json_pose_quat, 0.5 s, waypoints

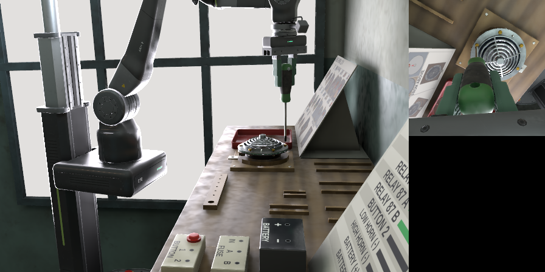R 623 -36 229, 0 0 -100, -68 -73 0, 31. Base. Camera 893 -1253 378, -38 90 -23, 93 38 -4
{"arm": {"position": [0.623, -0.036, 0.229], "rotation": [0.001, -0.931, 0.366, -0.002], "gripper": 0.031}, "base": [0.000, 0.000, 0.000]}

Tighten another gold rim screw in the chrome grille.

{"arm": {"position": [0.622, -0.041, 0.229], "rotation": [-0.001, -0.985, -0.173, 0.000], "gripper": 0.021}}
